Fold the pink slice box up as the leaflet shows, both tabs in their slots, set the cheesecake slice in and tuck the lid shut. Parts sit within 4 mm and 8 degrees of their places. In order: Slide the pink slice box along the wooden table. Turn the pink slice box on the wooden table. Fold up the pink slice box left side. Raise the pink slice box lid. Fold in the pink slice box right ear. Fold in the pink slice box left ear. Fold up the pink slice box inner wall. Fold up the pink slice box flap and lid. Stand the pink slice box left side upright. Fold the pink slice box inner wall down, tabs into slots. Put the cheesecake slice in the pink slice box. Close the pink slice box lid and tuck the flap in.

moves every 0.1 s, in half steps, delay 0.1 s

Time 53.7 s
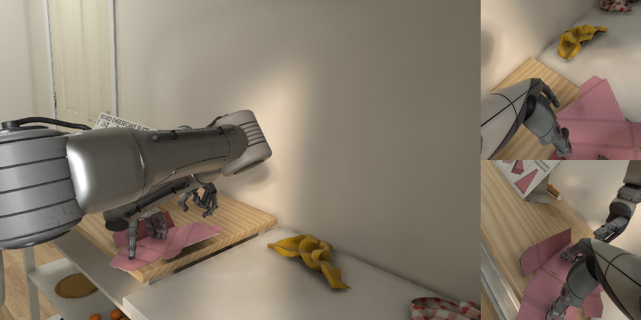C515 R441626482501600501535499594103t509490633i525612635m506614635r489613631e501537417 L473617512471589464416459466030t515481622i516418623m507453580r489457572e390564477

L507534495498500513500
L499530492498502509500
Rm499491502 L492520487
L481512485
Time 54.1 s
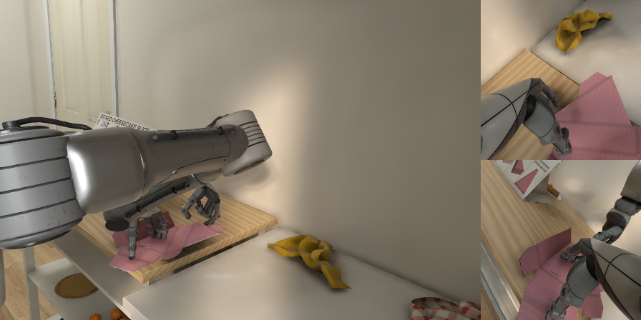C515 R441626482501600501535499594103t509490633i525612635m507614635r489613631e501537417 L473622511466586463417454468030t515481622i516418623m507453580r489457572e395564474

L472508483
L471498485498500498500
Rm499491502 L472492491493502497500
L477482498490504492500
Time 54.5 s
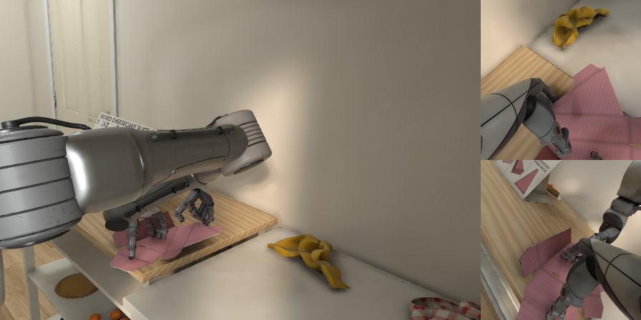C515 R441626482501600501535499594103t509490633i525612635m506614635r489613631e501537417 L468623509467586462417455468030t515481622i516418623m507453580r489457572e387569477

Rm499490502 L478472502488504488500
L472466503489504484500
L466464502490504479500
L460468503490504477500
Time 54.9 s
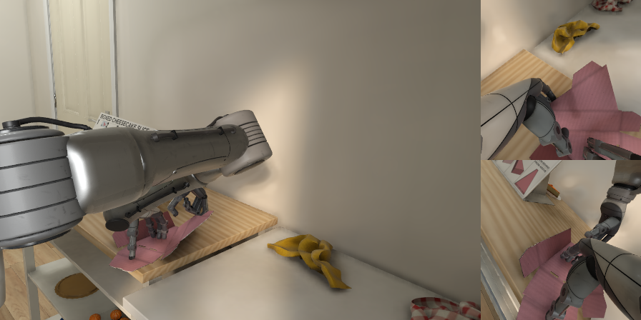C515 R441626482501600501535499594103t509490633i525612635m507614635r489613631e501537417 L462616509477587456410464475030t515481622i516416624m507453580r489457572e377571480

L454474502490504477500
Rm499490502 L448482505492506477500i500502499
L444488506490508479500i500503499
Rm499489503 L458494506491506485500
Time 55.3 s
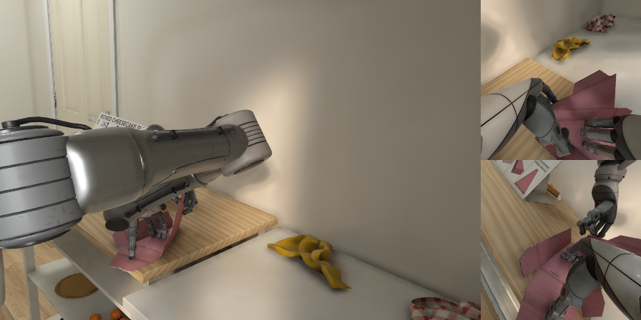C515 R441626482501600501535499594103t509490633i525612635m506614635r489613631e501537417 L453613510487587453405475480030t515481622i516416623m507453580r489457572e363576482

L476498504494504491500
L501494506499500496500i500503500
L518486511502494500500
L529474513504492501500e524474508
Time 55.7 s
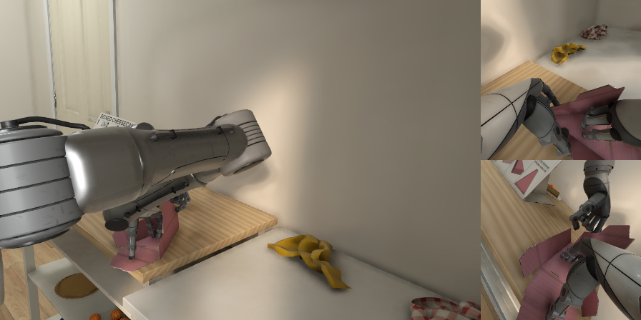C515 R441626482501600501535499594103t509490633i525612635m506614635r489613631e501537417 L452611512491587451404479480029t515481622i516418623m507453580r489457572e362576482

L528468511508494501500
Rm499488502 L513468506516506499500
L492472499522522498500i500500499
L466474494532544496500i500498500
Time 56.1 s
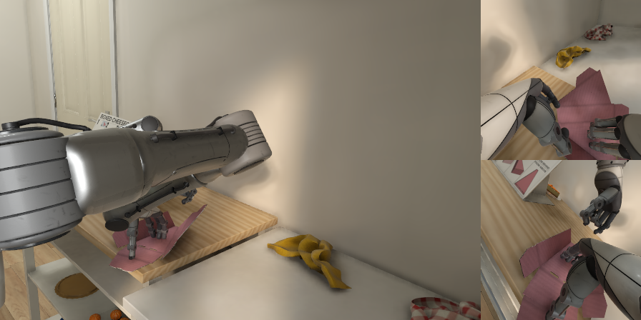C515 R441626482501600501535498594103t509490633i525612635m506613635r489613631e501537417 L455606514490591461403481482029t515481622i517420623m507453580r489457572e363572484

Rm500488502 L450474491540564495500
L437478487544578494500
L431480488544580496500
L446488492532560498500
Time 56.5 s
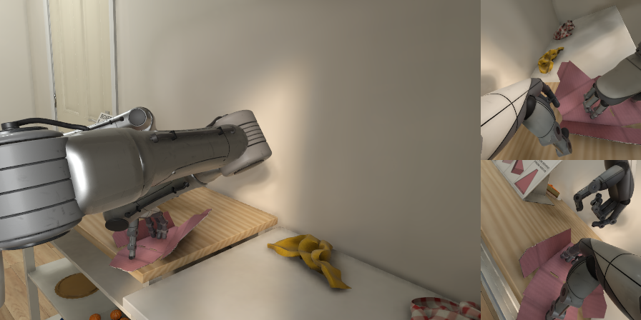C515 R441626482501600501535498594103t509490633i525612635m507613635r489613631e501537417 L441601514483599502406484531030t515481622i517418623m507453580r489457572e352570486

L473494497514532499500
hold
L502498500500502502500
L502498498
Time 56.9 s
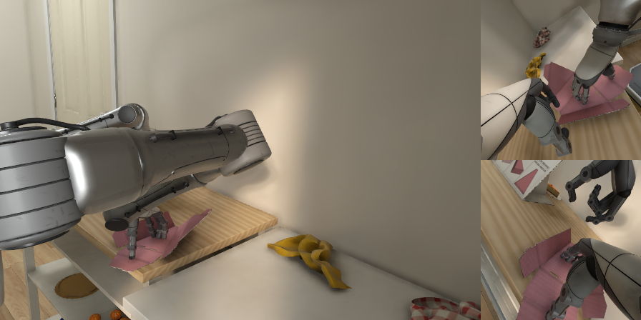C515 R441626482501600501535499594103t509490633i525612635m507613635r489613631e501537417 L439601514484598506409482538030t515481622i517418623m507453580r489457572e350569487

hold
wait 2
Li500499501
Lt499504505i500494506m500500508r500501503
Lt497513510i503483511m499492529r500503519
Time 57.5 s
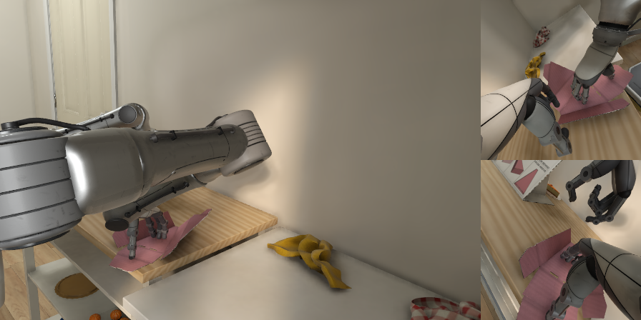C515 R441626482501600501535498594103t509490633i525612635m507613635r489613631e501537417 L439601514483598507409482538031t514482623i516415626m507453582r489457572e350569487

Lt495523511i505478510m498464549r498480549
Rm499488502 Lt496523506i507481505m500438544r497443555
Li503488501m501443524r498429537
Li503494500r502457512
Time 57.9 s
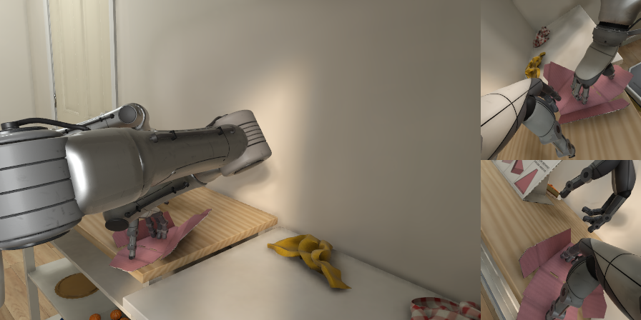C515 R441626482501600501535499594103t509490633i525612635m506613635r489613631e501537417 L439601514483598507409482538101t509508634i523389635m506393636r487399633e350569487

Lt500503499m501489500r502482499
Li502500500r501493498
R497502486 L500500498m500499500
R494468477490502502500e502468502 L499506496
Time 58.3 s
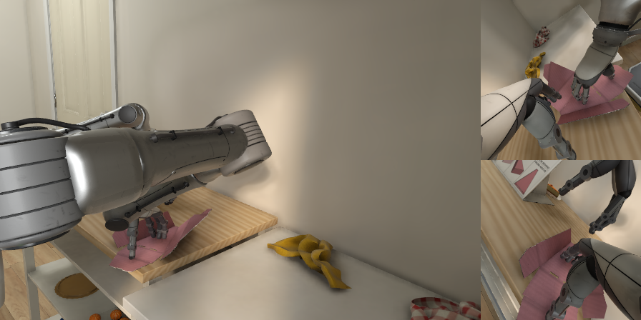C515 R441626482501600501535499594103t509490633i525612635m506612636r489613631e501537417 L439601514483598507409482538104t509510633i525391636m507387636r488388631e350569487

R489436472e504442497 L499512494
R484420468494504503500m500503499e503436495 L499516492e499510496
R485434462m501510498e509452492 L496526491e499512492
R492456459497502505500m501510498e518470487 L496540489
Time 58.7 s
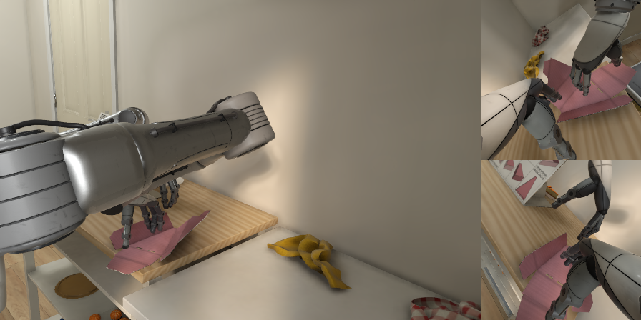C515 R438613476499600498537503593103t509490633i525612635m506606636r489613631e502526416 L439604514483598507409482538104t509510633i525391636m507387636r488387631e349571486

R505482450498502511500e532494476 L494564481
R524490443501502518500e560506452 L496570478
R541492434503502526500m500501500 L496566478
R557494422504502534500 L497556484
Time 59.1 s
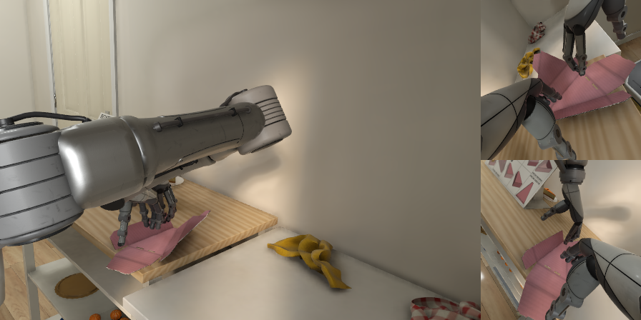C515 R442610463485599499538507592103t509490633i525612635m507612635r489613631e513526407 L437619510483598506409482538104t509510633i525391636m507387636r488387631e346579483

R570492418505504540500 L497540492
R579498418506504542500e611536341 L499530496
R572502430505502538500e586528348 L499520496e506504497
R549504454503500526500e552516395 L495516497e504506497
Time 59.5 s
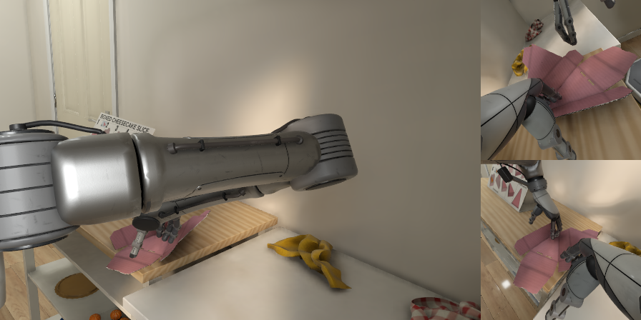C515 R455610449462592503537512592103t509490633i525612635m507613635r489613631e535533378 L438623509484599507409483538104t509510633i525391636m506389635r488387631e345581481

R523504480503500514500e523508447
Re507502484 L494514501m501497501
L494514501499500504500m501496501
hold
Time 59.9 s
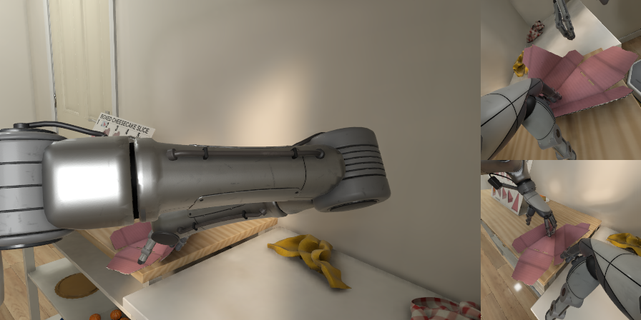C515 R457610447456590504537514592103t509490633i525612635m507613635r489613631e537534371 L438624509486599506409485538104t509510633i525391636m507389635r488387631e345582481

Lm500496501
hold
R500498500
R498498502 Lm500495501
R498500502
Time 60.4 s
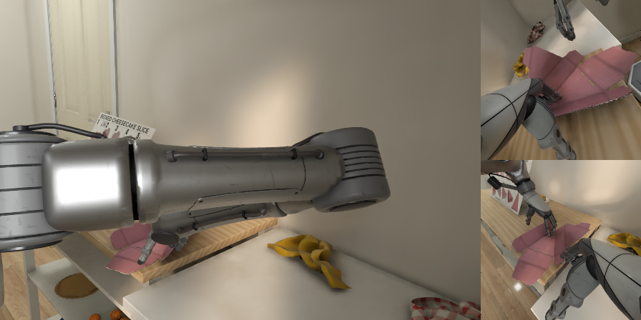C515 R457610447456590504537514592103t509490633i525612635m507613635r489613631e537534371 L438624509487599506409485538104t509510633i525391636m507389635r488387631e344582481

hold
R500500500 Lm500494501
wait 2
Ri499500500m500496500 Lm500494501
Ri497500500m499475497r499483501 Lm500493501
Ri494500500m499447478r499454491
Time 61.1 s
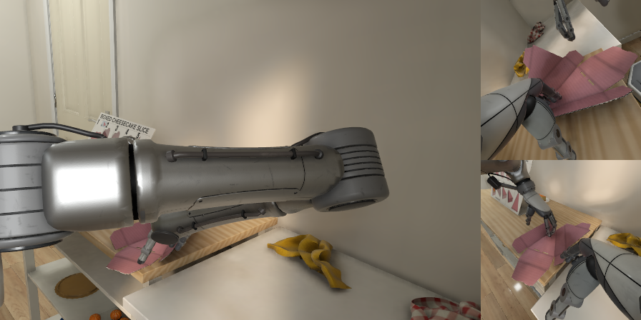C515 R457610447456590504537514592103t509490633i524612635m507610635r489613631e537534371 L437624509487599506409486538104t509510633i525391636m507388635r488387631e344582481

Ri493500499m500445457r500434460
Rm501464453r501450443
Rm501486472r502479452 Lm499493500
Rm501496491 Lm499492500
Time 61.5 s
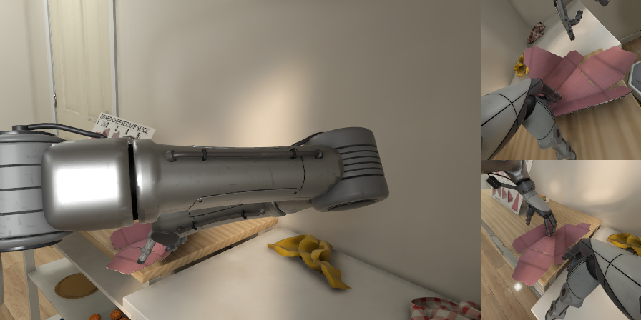C515 R457610447456590504537514592074t509490633i517612634m506549589r488543585e537534371 L437624509487599506409486538104t509510633i525391636m507388636r488387631e344582481

Rm500499494
Rr500500498
hold
hold
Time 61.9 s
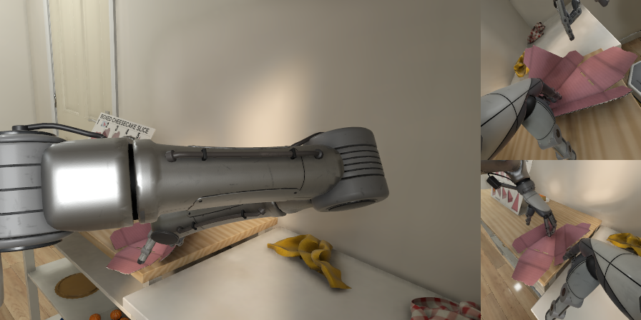C515 R457610447456590504537514592074t509490633i517612634m507547581r489543571e537534371 L437624509487599506409486538104t509510633i525391636m506388636r488387631e344582481

Lm500491500
hold
hold
Lm499491499
L499514496
Lm499491499
hold
hold
Lm499490499
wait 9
Lm500489499
hold
hold
hold
hold
hold
hold
hold
Lm499489500
hold
hold
hold
hold
Lm500488499
hold
Lm500488498
hold
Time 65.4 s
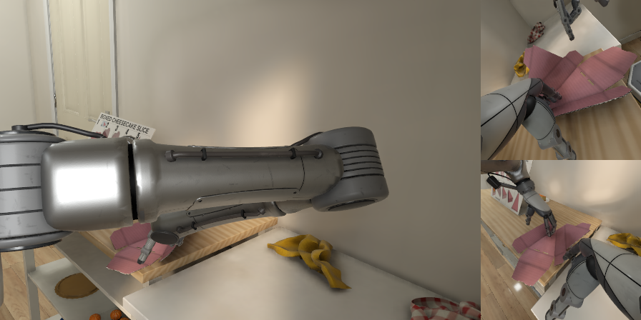C515 R457610447456590504537514592074t509490633i517612634m507547580r489543571e537534371 L437624509487599506409486538104t509510633i525391636m506387635r488387631e344582481

Lm499488498
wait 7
R499536494
R498570490498502500500
R498576490
R497554496
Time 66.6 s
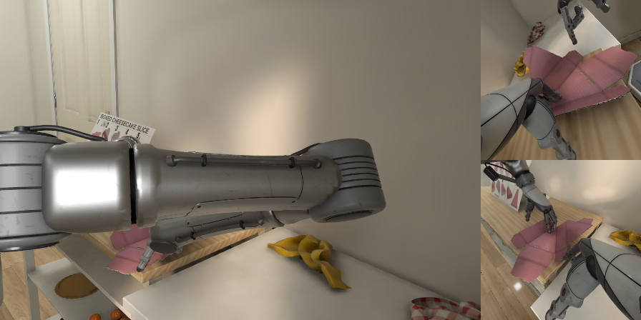C515 R457620446456590503537515592074t509490633i517612634m507547580r489543571e537543371 L437624509487599506409486538104t509510633i525391636m507387635r488387631e344582481

R498528511
R500510524e491502520
R500500531e492492524
R495498527i500501500e490496524
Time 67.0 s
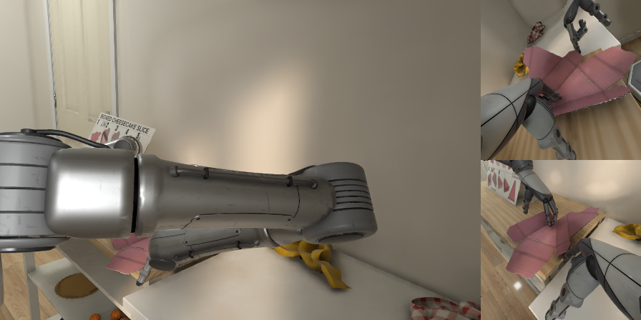C515 R457624449456590503537515592072t509490633i515609635m507547580r489543571e536546374 L437624509487599506409485538104t509510633i525391636m506387635r488387631e344582481

R487494519500500498500e487496529
R478490512499498494500i503508498e486486535 Lm502491499
R469488510493496483500i504510497e474470560
R466484512487494472500i504511497 Lm503493500
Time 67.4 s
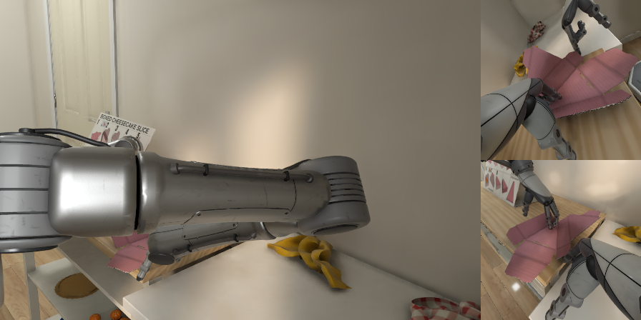C515 R454623452459591504538514591071t509490633i515608635m507547580r489543571e532544381 L438624509487599506408485538104t509510633i525391636m504384634r488387631e344582481

R470480516483492464500 Lm504495500
R473478517485492462500
R482478524485494464500i501500500 Lm503497501
R489484528488496470500i500498500e438442572 Lm503499501
